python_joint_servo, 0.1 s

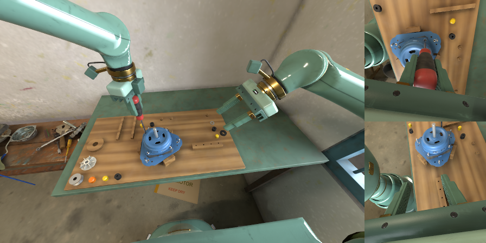R joints 73 67 -55 124 -87 81 -62, 401 -167 247, -1 71 -71, 100 1 -1, 58. L joints 145 12 -142 98 158 -68 138, 491 115 233, 0 1 -100, 94 -33 0, 29. Torso joints 293. Base. Camera 161 -9 526, 65 -7 -75, -11 -99 0
right.servo_j([1.276, 1.176, -0.962, 2.159, -1.527, 1.410, -1.089])
right.gripper.move(0.058)
left.servo_j([2.535, 0.215, -2.477, 1.704, 2.751, -1.180, 2.400])
left.gripper.move(0.029)
torso.move(0.293)
base.move(0.000, 0.000, 0.000)

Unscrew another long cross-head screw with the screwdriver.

right.servo_j([1.275, 1.176, -0.963, 2.160, -1.528, 1.409, -1.088])
left.servo_j([2.463, 0.304, -2.346, 1.703, 2.650, -1.290, 2.313])
left.gripper.move(0.000)
